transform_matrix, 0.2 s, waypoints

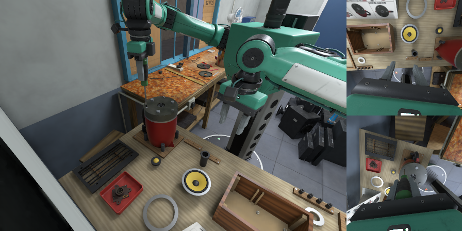R 674 -15 365, 0 0 -100, -65 -76 0, 29. L 505 284 297, 0 0 -100, 20 -98 0, 50. Base. Camera 837 516 602, -39 -69 -61, -88 46 4
right matrix: 0.760 -0.649 0.004 0.674 -0.649 -0.760 -0.003 -0.015 0.005 0.000 -1.000 0.365; gripper: 0.029
left matrix: 0.980 0.198 0.001 0.505 0.198 -0.980 0.001 0.284 0.001 -0.001 -1.000 0.297; gripper: 0.050
base: 0.000 0.000 0.000

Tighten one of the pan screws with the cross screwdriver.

right matrix: 0.389 -0.921 0.002 0.672 -0.921 -0.389 -0.006 -0.016 0.006 0.001 -1.000 0.360; gripper: 0.000
left matrix: 0.980 0.198 0.001 0.506 0.198 -0.980 0.001 0.284 0.001 -0.001 -1.000 0.297
